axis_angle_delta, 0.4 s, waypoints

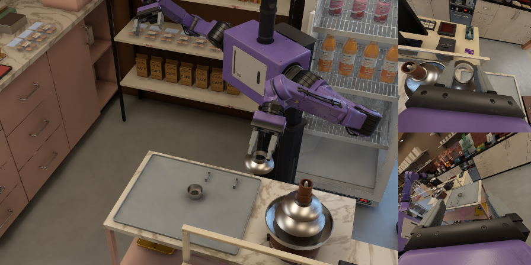R 379 -341 380, 59 77 -23, 70 -63 -32, 94. L 508 463 351, 70 41 -59, 51 -86 1, 46. Camera 1274 1179 1319, -46 -61 -65, -79 61 0

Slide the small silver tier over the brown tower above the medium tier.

right position: 0.0 0.0 0.0; rotation: -0.14 0.04 -0.99 0.2
left position: -5.6 11.3 1.3; rotation: 0.02 0.03 1.00 10.9; gripper: 3.6
